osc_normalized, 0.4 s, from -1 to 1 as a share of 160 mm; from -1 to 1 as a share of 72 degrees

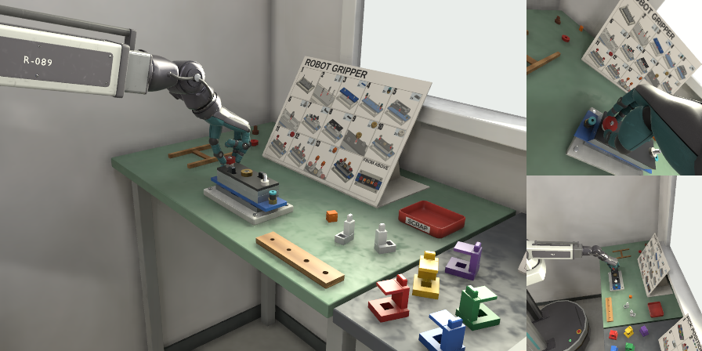R 640 -147 93, 0 0 -100, 92 -39 0, 19, tips 13 29 121, 24 64 123, 6 63 123, -8 31 75, -17 31 66. Base. Camera -277 -894 529, 75 54 -38, 58 -81 0

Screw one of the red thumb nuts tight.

[-0.001, -0.007, 0.000, 0.000, 0.002, -0.547, 0.95, 0.013, 0.045, -0.023, -0.005, -0.023, -0.006, 0.002, -0.023, -0.011, 0.002, -0.009, -0.031, 0.007, -0.008, -0.039, 0.000, 0.000, 0.000]
